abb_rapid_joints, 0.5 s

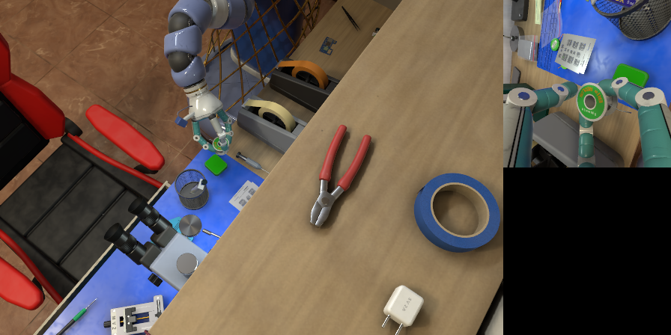R joints -35 7 -30 33 -36 -36 124, 573 324 859, 28 66 -70, -28 -64 -72, 30, tips 0 -21 145, 21 11 146, -21 11 146. Torso joints 456. Camera 971 693 1926, -33 -23 -91, -58 81 1
MoveAbsJ [-35.0,7.5,-29.6,33.3,-36.1,-36.1,124.5], vmax, fine, tool0;
g_MoveTo 29.9;
Set_thumb [0.0,-21.1,144.8];
Set_index [21.1,10.8,145.8];
Set_middle [-21.4,11.0,145.6];
Set_torso [455.7];

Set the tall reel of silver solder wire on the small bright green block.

MoveAbsJ [-34.1,6.8,-30.2,35.8,-38.7,-38.4,116.0], vmax, fine, tool0;
g_MoveTo 15.1;
Set_thumb [0.0,-21.9,144.8];
Set_index [16.6,9.8,144.5];
Set_middle [-17.8,10.3,144.3];
